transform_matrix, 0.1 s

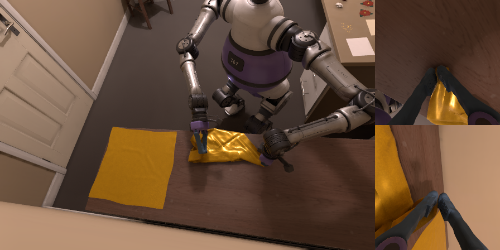R 623 289 892, 53 75 -39, 54 4 84, 1. L 439 474 822, 0 0 -100, 97 25 0, 1. Camera 754 577 1688, -17 -47 -87, -79 59 -17
right matrix: -0.647 0.545 0.533 0.623 0.657 0.044 0.753 0.289 0.387 0.837 -0.386 0.892; gripper: 0.001
left matrix: -0.254 0.967 -0.004 0.439 0.967 0.254 -0.002 0.474 -0.001 -0.004 -1.000 0.822; gripper: 0.001

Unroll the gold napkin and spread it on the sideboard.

right matrix: -0.688 0.499 0.528 0.605 0.655 0.113 0.747 0.299 0.313 0.860 -0.404 0.867; gripper: 0.000
left matrix: -0.251 0.968 -0.004 0.439 0.968 0.251 -0.001 0.474 0.000 -0.004 -1.000 0.822; gripper: 0.000
